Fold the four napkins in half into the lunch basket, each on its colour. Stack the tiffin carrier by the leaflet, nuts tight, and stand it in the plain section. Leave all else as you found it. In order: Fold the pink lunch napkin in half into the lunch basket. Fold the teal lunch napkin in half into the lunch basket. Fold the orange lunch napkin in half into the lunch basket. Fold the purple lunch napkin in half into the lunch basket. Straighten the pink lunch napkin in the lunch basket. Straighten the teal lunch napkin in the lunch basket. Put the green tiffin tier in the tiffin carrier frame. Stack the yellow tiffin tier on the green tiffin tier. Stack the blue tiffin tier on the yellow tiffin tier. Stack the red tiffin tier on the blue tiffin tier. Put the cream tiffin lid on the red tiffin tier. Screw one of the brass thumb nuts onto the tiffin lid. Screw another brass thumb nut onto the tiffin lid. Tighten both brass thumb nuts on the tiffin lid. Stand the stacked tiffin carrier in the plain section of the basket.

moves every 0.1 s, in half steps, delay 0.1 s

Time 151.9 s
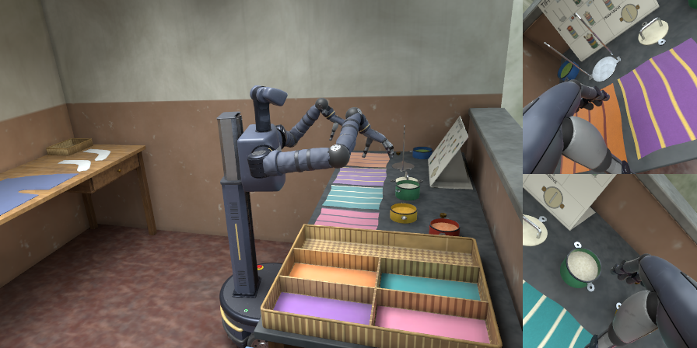C520 R620657710500600500599500483096t515488623i521606624m504606625r487607622l472604602e563632644 L598664818500600500401500517096t515512623i521394624m504394625r487393622l472396602e528671857

hold
R488490483500502500500
R470474457500508497500
R458462436498510496500e471470446
R455458431500510497500e461454438
R455458431498510499500e451444438
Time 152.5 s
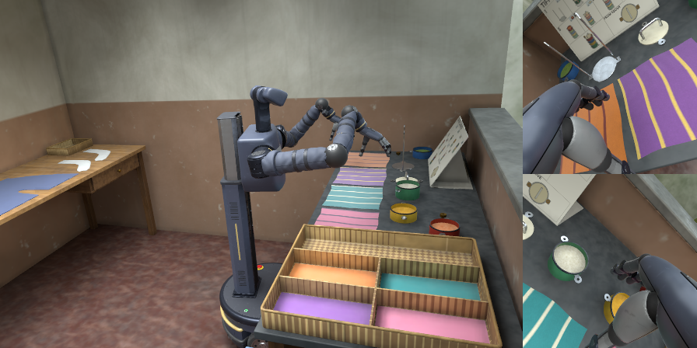C520 R613651700502600499597498478096t515488623i521606624m504606625r487607622l472604602e560629637 L598665818500600500402500517096t515512623i521394624m504394625r487393622l472396602e528671857

R455458433498510499500e446440442
R455458433498510499500e445450446
R455458433498510496500e441452448
R455460431497512498500e439462451
R456458432498512499500e441470455
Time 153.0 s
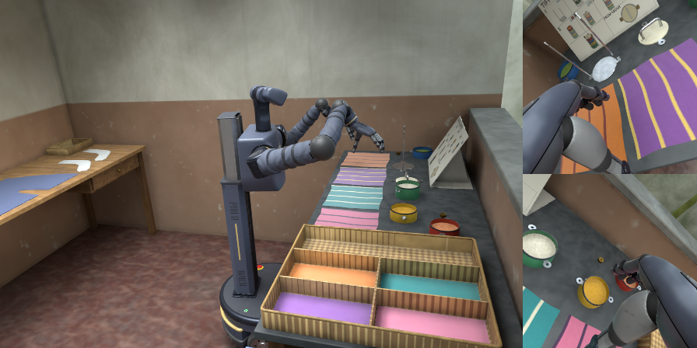C520 R601640682505600498595494468096t515488623i521606624m504606625r487607622l472604602e545615621 L598664818500600500401500517096t515512623i521394624m504394625r487393622l472396602e528671856

R458460433498510499500e437470457
R458462433500510497500e436476459
R456464432500510497500e439488461
R456464432497510498500e434486465
R456462432497510498500e434488468
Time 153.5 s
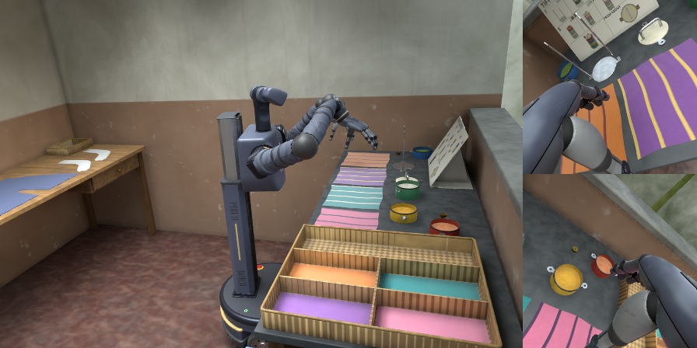C520 R590630664508600497591492459096t515488623i521606624m504606625r487607622l472604602e528609609 L598664818500600500402500517096t515512623i521394624m504394625r487393622l472396602e528671856

R456460432498510499500e439496471
R458460433498512499500e436492475
R458460436498512496500e438494479
R457458437498510496500e439496481
R455458436498510499500e442500484
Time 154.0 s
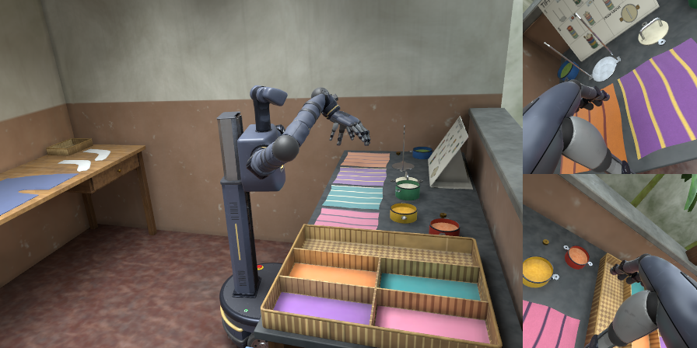C520 R578619646510599494586488450096t515488623i521606624m504606625r487607622l472604602e511607601 L598664818500600500401500517096t515512623i521394624m504394625r487393622l472396602e528671857

R454458435498510499500e449506484
R454460435498510496500
R467470450497508498500
R485486476
R498498496500502500500
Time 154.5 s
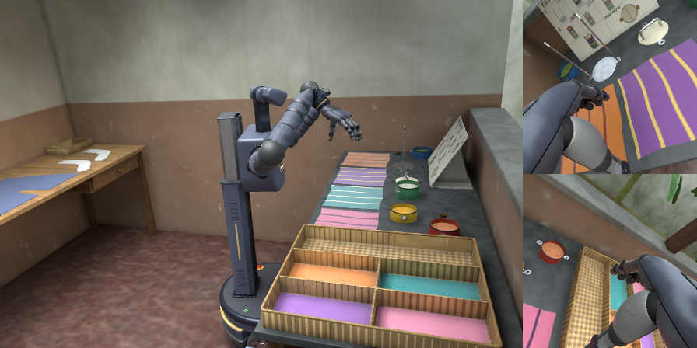C520 R567609630512599492581486444096t515488623i521606624m504606625r487607622l472604602e498609597 L598664817500600500402500517096t515512623i521394624m504394625r487393622l472396602e528671857

hold
hold
R497498490497506508500
R494498471494516515500e503480510
R495500461490522520500e488466516
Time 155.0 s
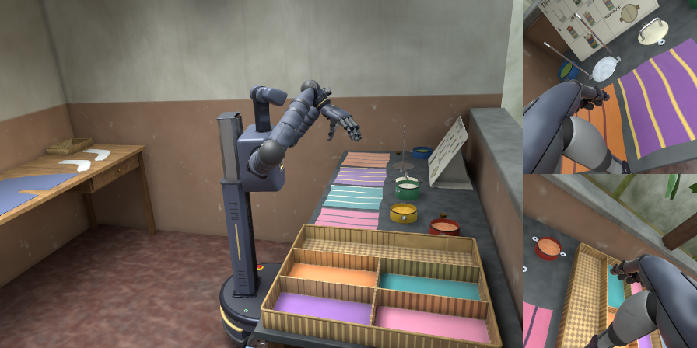C520 R567609629508599490580488441096t515488623i521606624m504606625r487607622l472604602e498609597 L598664817500600500401500517096t515512623i521394624m504394625r487393622l472396602e528671857

R490500457489524522500e476454522 L500500500
R487498458489524522500e472448527
R487498458489524522500e476448529
R487500458489524522500e480450533
R489500459489524522500e486452535
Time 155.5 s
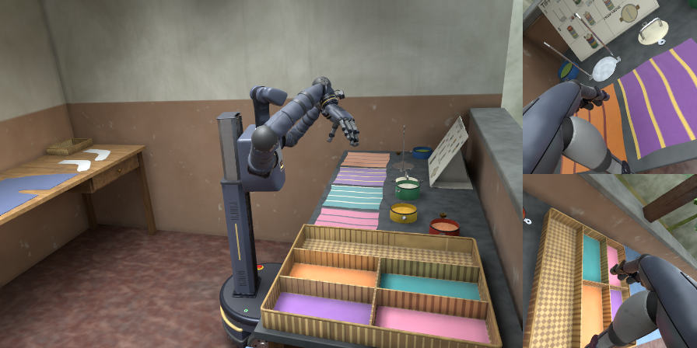C520 R563609617485597482566496425096t515488623i521606624m504606625r487607622l472604602e493597603 L598664818500600500401500517096t515512623i521394624m504394625r487393622l472396602e528671857

R489502459489524522500e491456536
R487502458489524522500e498458536
R488502456489524522500e504462535
R490500457489524522500e511464536
R492500467491518516500e511474528
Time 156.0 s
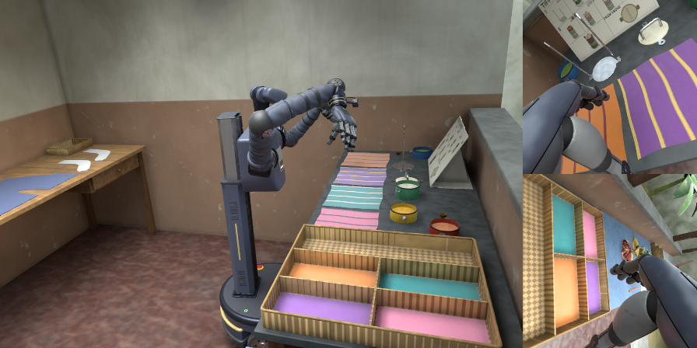C520 R559609605461590479548500412096t515488623i521606624m504606625r487607622l472604602e491586612 L598664818500600500401500517096t515512623i521394624m504394625r487393622l472396602e528671857

R496500485494508508500
hold
R500500500500500500500
R500500500
hold
R502500501
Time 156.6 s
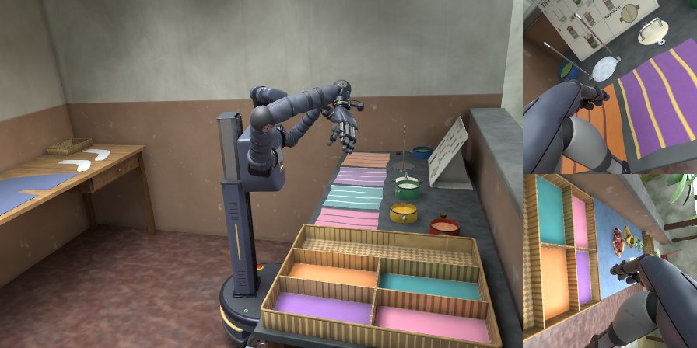C520 R558609602455587479542500409096t515488623i521606624m504606625r487607622l472604602e493582616 L598664817500600500402500517096t515512623i521394624m504394625r487393622l472396602e528671857

R505504504503498500500
R511514508507496498500
R518524513512496494500
R524532518518494493500
R531538526522492491500
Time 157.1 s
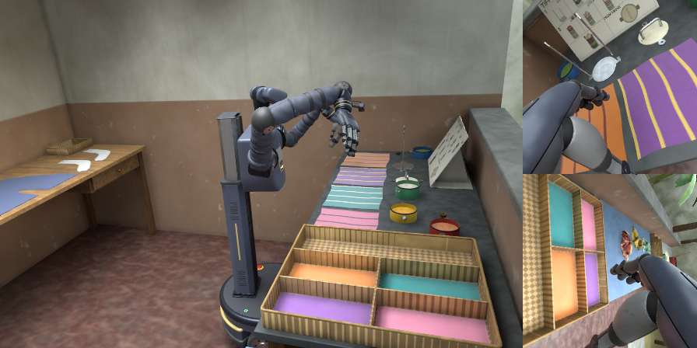C520 R561613605457589483545505411096t515488623i521606624m504606625r487607622l472604602e494583615 L598664818500600500401500517096t515512623i521394624m504394625r487393622l472396602e528671857

R535546534527492490500e520526477
R537552543533492490500e520532473
R540556550538494486500e522536471
R539556557544496485500e520540470
R538552566551498486500e518546469
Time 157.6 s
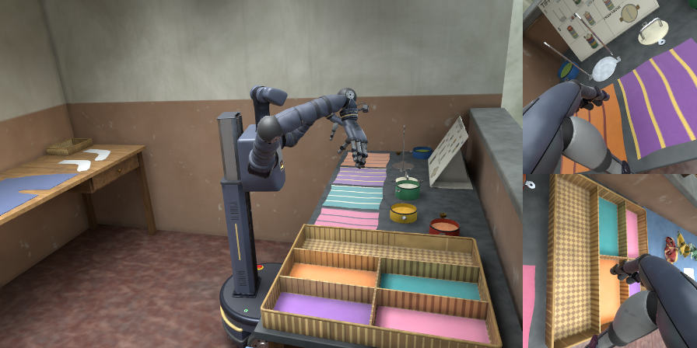C520 R571627617467594508552525418096t515488623i521606624m504606625r487607622l472604602e499590609 L598664818500600500401500517096t515512623i521394624m504394625r487393622l472396602e528671857

R535548574558500486500e518552466
R530540580562506487500e514558465
R526528582567510488500e509562464
R523512580573514490500e504566465
R519496572578520493500e498570466
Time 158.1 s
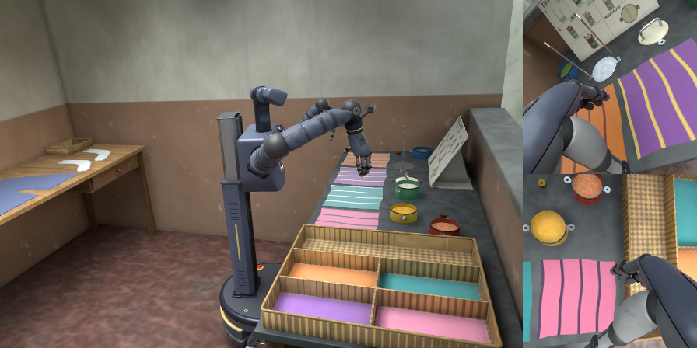C520 R580636639479579558554559440096t515488623i521606624m504606625r487607622l472604602e503604600 L598664818500600500401500517096t515512623i521394624m504394625r487393622l472396602e528671857

R514478561582526497500e490574467
R509460547587530501500e481576468
R507444528589532505500e473574472
R505432506590534507500e465572476
R504424488587532508500e459568481
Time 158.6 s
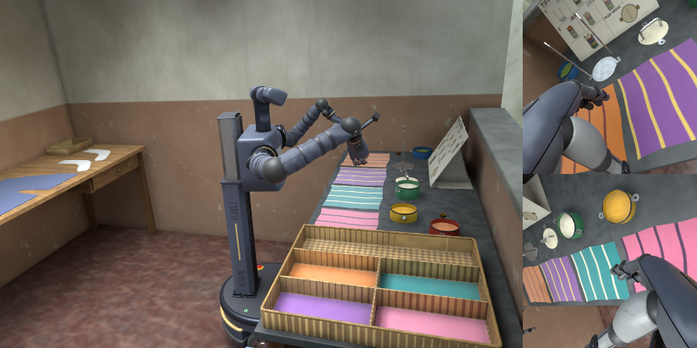C520 R584625654501514599544589487096t515488623i521606624m504606625r487607622l472604602e500623592 L598664818500600500402500517096t515512623i521394624m504394625r487393622l472396602e528671857

R503422472584530505500e454560485
R505426461580530500500e448552489
R506432452574532495500e448542493
R510442450567534491500e454534495
R518452453560536490500e460524500
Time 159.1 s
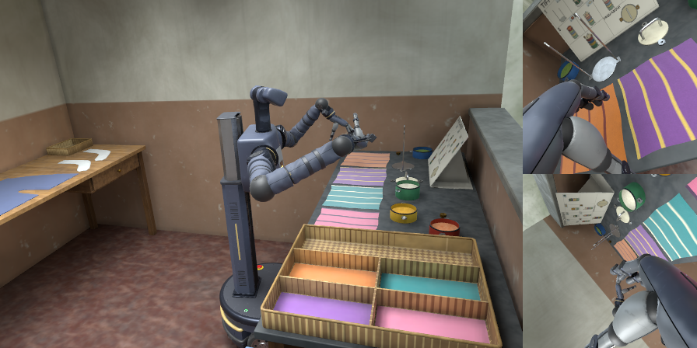C520 R587602644528446579547580538096t515488623i521606624m504606625r487607622l472604602e488638589 L598664817500600500402500517096t515512623i521394624m504394625r487393622l472396602e528671857

R524462455555538494500e468514499
R527470455553538503500e474510501
R527480455558534513500e482506501
R529490459565528527500e490502500
R530504460574522538500e494500501
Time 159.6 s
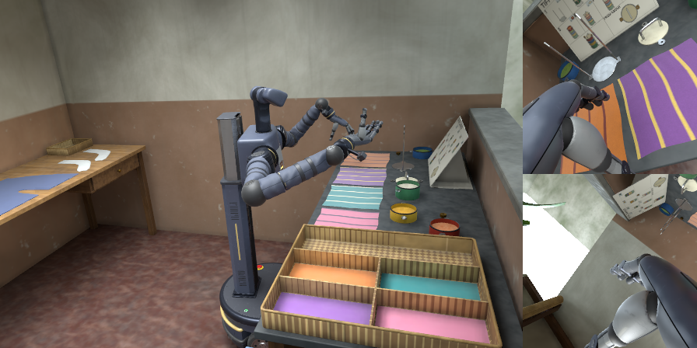C520 R595593630549418528561556556096t515488623i521606624m504606625r487607622l472604602e480642589 L598664818500600500402500517096t515512623i521394624m504394625r487393622l472396602e528671857

R530520467581516546500e506510499 Le498500499
R526540479583508553500e511516498 Le498500499
R521564488596504562500e513514500
R513588502606502575500e513518500 Le498500499
R499594522588500569500e513518500
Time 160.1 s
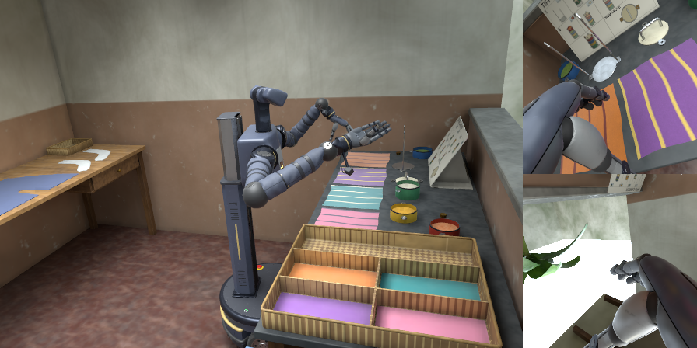C520 R602604622582452470547528583096t515488623i521606624m504606625r487607622l472604602e481644589 L598664817500600500401500517096t515512623i521394624m504394625r487393622l472396602e528671857

R486594535575498564500e510516500 Le501500498
R471596546569496565500e509518502
R456598555562496567500e506518502
R441592561554496568500e507518500
R432586564548494566500e506518502
